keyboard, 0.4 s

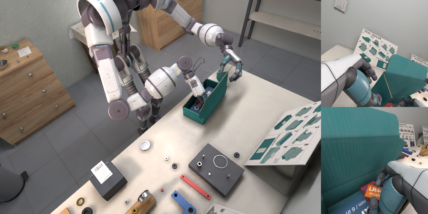R 184 869 747, 46 89 -3, 2 -5 -100, 20, tips 25 30 133, 27 85 135, 9 56 79. L 300 768 827, -49 50 -71, -80 7 60, 42, tips 21 -27 154, 30 -89 155, 6 -89 154. Base. Camera 907, -8 77 63, 99 10 0

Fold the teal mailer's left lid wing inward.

R> x15 L> a15 s22 x10 thumb 0 -5 0 index 0 5 0 middle 0 5 1
